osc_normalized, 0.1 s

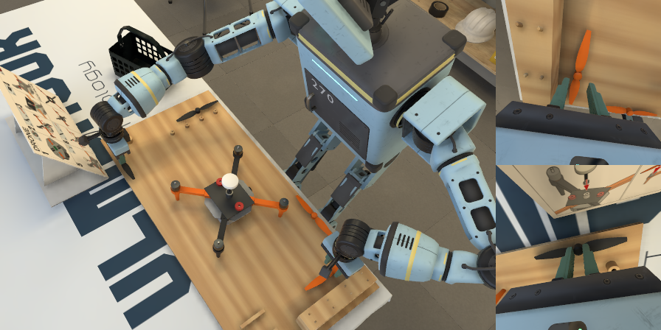R 634 -369 786, 0 0 -100, -1 -100 0, 17. L 317 316 822, -1 0 -100, -5 -100 0, 34. Base. Camera 815 453 1946, -37 -41 -83, -81 59 7

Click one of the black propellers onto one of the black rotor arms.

[-0.026, 0.019, 0.051, -0.001, 0.001, 0.049, 0.99, 0.000, 0.000, 0.000, 0.000, 0.000, 0.000, 0.38, 0.000, 0.000, 0.000]
